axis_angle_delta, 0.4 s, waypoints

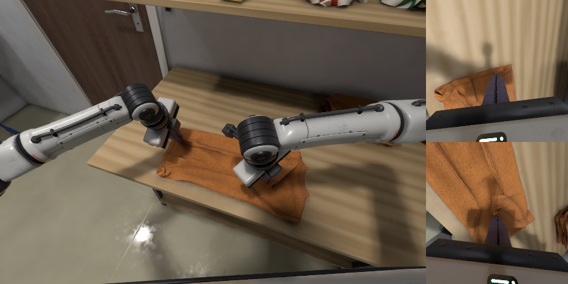R 389 -170 819, 20 -32 -93, 50 -78 38, 2. L 553 96 810, 38 -14 -91, 86 -31 41, 3. Base. Head -3 52. Camera 145 -4 1294, 62 -3 -78, -5 -100 0

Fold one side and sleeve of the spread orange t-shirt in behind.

right position: -0.6 -0.2 -0.4; rotation: -0.74 -0.50 0.45 3.1; gripper: 2.0
left position: -0.2 0.0 -0.3; rotation: -0.23 -0.97 0.00 2.1; gripper: 1.7
base: 0.0 0.0 0.0
head: 0.4 0.1
